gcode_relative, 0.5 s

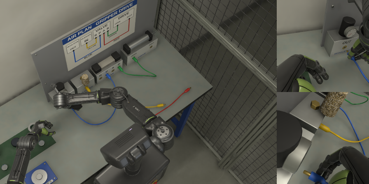R 579 -85 58, 17 18 -97, -16 -97 -20, 10, tips 16 35 124, 23 61 125, 6 60 124, -10 43 56, -22 41 51. L 516 89 124, -27 -60 -76, -96 20 19, 30, tips 15 -24 124, 24 -69 125, 6 -69 125, -10 -40 66, -21 -39 60. Base. Camera -228 342 1856, 30 -38 -88, -70 -71 6

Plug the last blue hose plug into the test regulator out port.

T1 G91 G1 X10.9 Y-1.5 Z0.0 A-0.2 B-0.6 C1.9 S0.0
